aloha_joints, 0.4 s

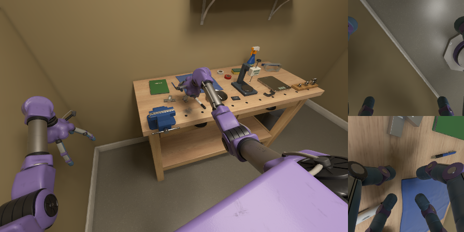R joints 40 25 64 47 -81 61, 826 -512 943, 60 -5 -80, 51 -75 43, 55, tips 0 -37 179, 37 0 179, 0 38 179, -38 0 179. L joints 49 0 55 48 -131 138, 736 258 892, 0 0 -100, 0 -100 0, 195, tips 0 110 179, 110 0 179, 0 -110 179, -110 0 179. Camera 93 -37 1534, 65 -33 -69, -45 -89 0
[0.851, 0.000, 0.961, 0.830, -2.283, 2.401, 1.00, 0.000, 0.110, 0.179, 0.110, 0.000, 0.179, 0.000, -0.110, 0.179, -0.110, 0.000, 0.179, 0.696, 0.430, 1.117, 0.816, -1.420, 1.072, 0.28, 0.000, -0.037, 0.179, 0.037, 0.000, 0.179, 0.000, 0.038, 0.179, -0.038, 0.000, 0.179]

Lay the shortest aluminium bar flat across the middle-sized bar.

[0.851, 0.000, 0.962, 0.830, -2.283, 2.401, 1.00, 0.000, 0.110, 0.179, 0.110, 0.000, 0.179, 0.000, -0.110, 0.179, -0.110, 0.000, 0.179, 0.656, 0.404, 1.109, 0.768, -1.340, 1.055, 0.28, 0.000, -0.037, 0.178, 0.037, 0.000, 0.179, 0.000, 0.038, 0.178, -0.038, 0.000, 0.178]
